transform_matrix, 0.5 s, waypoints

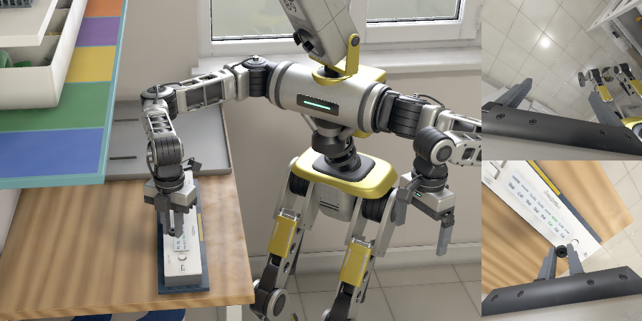R 534 -137 110, -1 0 -100, -15 99 0, 21. L 358 380 199, 0 0 -100, -42 -91 0, 110. Base. Camera 1553 739 1075, -72 -48 -51, -56 83 -1
right matrix: -0.989 -0.151 -0.006 0.534 -0.151 0.989 0.001 -0.137 0.006 0.002 -1.000 0.110; gripper: 0.021
left matrix: 0.907 -0.420 -0.001 0.358 -0.420 -0.907 -0.001 0.380 -0.001 0.002 -1.000 0.199; gripper: 0.110
base: 0.000 0.000 0.000

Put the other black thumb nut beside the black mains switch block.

right matrix: -0.940 -0.342 -0.003 0.571 -0.342 0.940 0.000 -0.077 0.003 0.001 -1.000 0.102; gripper: 0.000
left matrix: 0.907 -0.420 -0.001 0.358 -0.420 -0.907 -0.002 0.380 0.000 0.003 -1.000 0.199
